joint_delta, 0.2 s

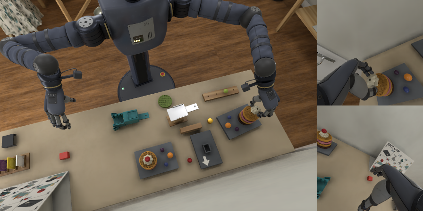R joints 92 99 -66 134 -104 90 -122, 380 -420 224, 0 0 -100, 91 -42 0, 96, tips 15 -12 123, 21 106 124, 4 106 125, -13 107 122, -28 104 102. L joints 86 55 -77 86 62 -71 44, 655 346 148, 0 0 -100, -98 -18 0, 36, tips 15 -19 124, 24 -69 125, 6 -70 125, -10 -42 58, -22 -41 52. Torso joints 605. Camera 764 -169 932, -36 13 -92, 38 92 -2

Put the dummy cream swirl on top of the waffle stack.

Rt500500500 L497501500499499503500485t501493499i500503499m500503499r500500500l500500500
